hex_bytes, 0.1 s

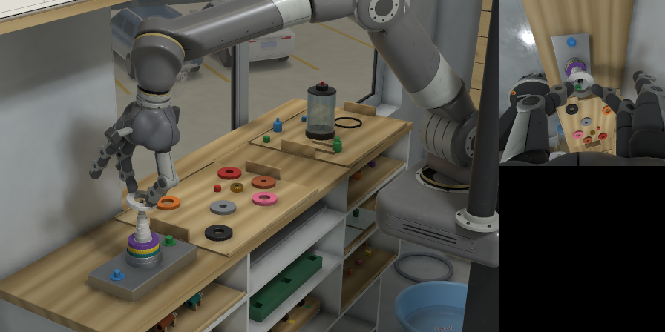R -191 633 1369, -15 98 10, -74 -18 65, 31, tips 0 -27 176, 30 98 175, 0 27 179, -30 94 176. Base. Camera 812, 0 39 92, 100 -1 0

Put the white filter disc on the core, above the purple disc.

7FA8068348647F3800E53800800800800800800800800800800800800800800800
